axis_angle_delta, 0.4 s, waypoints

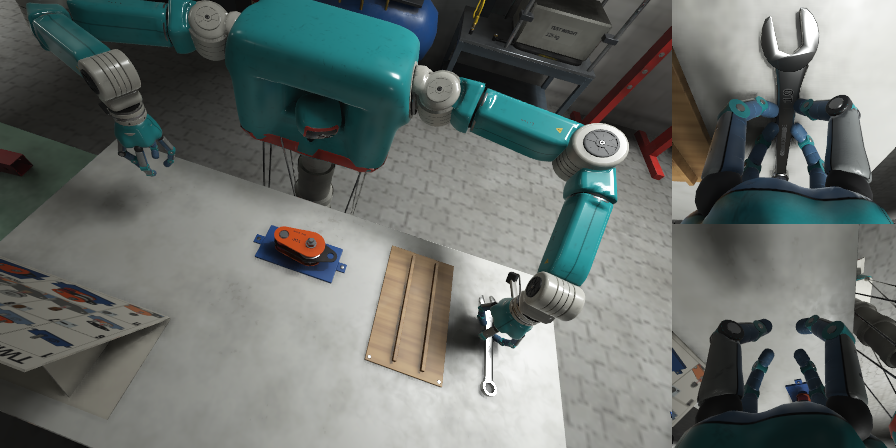R 334 -301 135, 1 0 -100, -47 88 0, 39, tips 0 -26 123, 26 0 123, 0 26 123, -26 0 123. L 403 562 12, 0 0 -100, -75 66 0, 27, tips 0 23 120, 17 0 119, 0 -17 120, -20 0 120. Base. Camera 731 187 703, -57 -6 -82, -29 95 13

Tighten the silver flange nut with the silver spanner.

right gripper: 4.0; thumb: 0.0 0.0 0.0; index: 0.0 0.0 0.0; middle: 0.0 0.0 0.0; ring: 0.0 0.0 0.0
left position: 0.1 0.0 0.1; rotation: -0.36 -0.93 0.01 0.2; gripper: 1.2; thumb: 0.0 -1.5 -0.8; index: -2.4 0.0 -1.6; middle: 0.0 2.6 -1.9; ring: 2.9 0.0 -1.9
base: 0.0 0.0 0.0
